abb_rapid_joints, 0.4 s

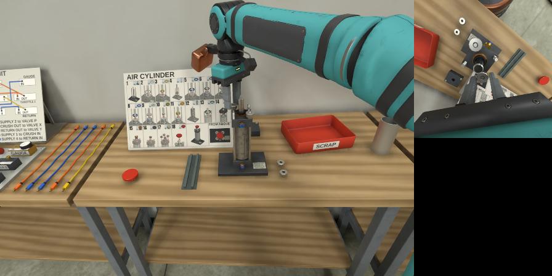R joints -16 -2 90 0 92 -17, 612 157 226, 0 0 -100, -54 84 0, 28. Base. Camera -18 317 539, 83 -10 -56, -17 -98 -9
MoveAbsJ [-15.8,-2.0,89.7,0.2,92.2,-16.9], vmax, fine, tool0;
g_MoveTo 28.2;
Set_base [0.0,0.0,0.0];

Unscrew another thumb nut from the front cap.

MoveAbsJ [-15.5,-2.1,89.8,0.1,92.1,37.5], vmax, fine, tool0;
